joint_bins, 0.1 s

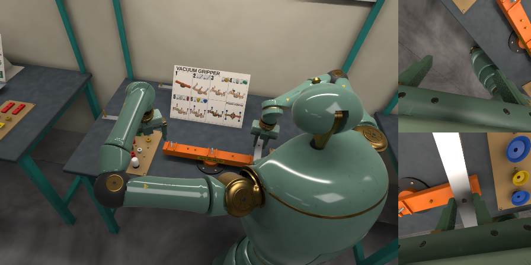R joints 103 30 -106 125 -117 87 -73, 343 -81 164, 0 5 -100, -62 -78 -4, 30. L joints 144 73 -120 109 152 -127 79, 388 400 340, 0 0 -100, 0 -100 0, 110. Torso joints 378. Base. Camera -230 487 1019, 63 -29 -72, -39 -92 3

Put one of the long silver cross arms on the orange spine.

126 124 127 126 126 127 128 42 128 128 128 128 128 128 128 255 128 128 128 128
